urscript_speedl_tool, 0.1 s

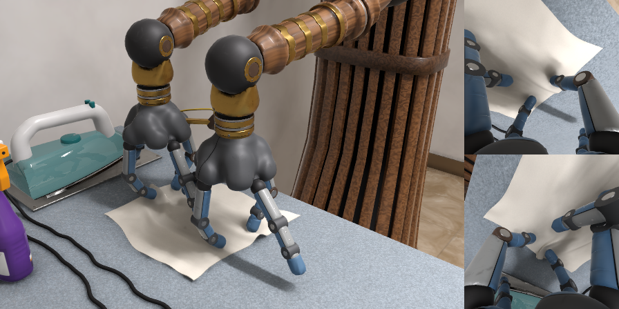R -139 458 806, 1 100 0, -80 1 -61, 33, tips 0 -29 176, 135 0 167, 0 24 175, -135 0 167. L 1 456 657, 0 100 0, 79 0 61, 48, tips 0 37 179, 145 0 159, 0 -30 179, -146 0 157. Camera 474, 0 43 90, 100 1 0

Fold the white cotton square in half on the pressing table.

speedl(in_tool([0.001, 0.002, 0.003, 0.00, 0.00, 0.00]), a=5) # right
rq_move(216) # right
set_thumb([0.000, 0.000, 0.000]) # right
set_index([-0.014, 0.000, 0.006]) # right
set_middle([0.000, 0.000, 0.000]) # right
set_ring([0.014, 0.000, 0.006]) # right
speedl(in_tool([0.000, 0.000, 0.000, 0.00, 0.00, 0.00]), a=5) # left
rq_move(198) # left
set_thumb([0.000, 0.000, 0.000]) # left
set_index([0.000, 0.000, 0.000]) # left
set_middle([0.000, 0.000, 0.000]) # left
set_ring([0.000, 0.000, 0.000]) # left
